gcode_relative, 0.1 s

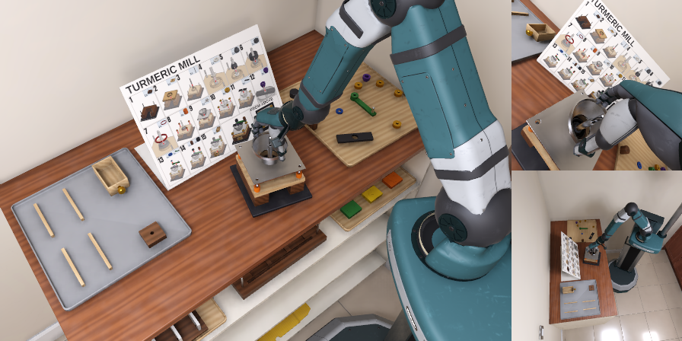R 323 -404 156, 0 1 -100, 51 -86 0, 83, tips 16 -2 125, 21 96 125, 4 96 125. Base. Camera 430 361 1029, -6 -62 -78, -99 11 -1

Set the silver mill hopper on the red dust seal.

G91 G1 X0.0 Y0.0 Z0.0 A0.0 B0.0 C0.0 S68.0
